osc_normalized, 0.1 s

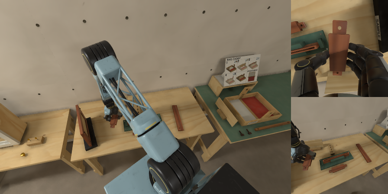R 714 -13 159, 8 -2 -100, 65 76 3, 50, tips 0 -41 175, 30 32 178, 0 32 178, -30 32 178. Camera 4 157 1179, 54 -39 -74, -59 -81 0

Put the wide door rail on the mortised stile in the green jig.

[-0.010, -0.025, 0.022, 0.012, -0.046, -0.078, 0.53, 0.000, 0.000, 0.000, 0.000, 0.000, 0.000, 0.000, 0.000, 0.000, 0.000, 0.000, 0.000]
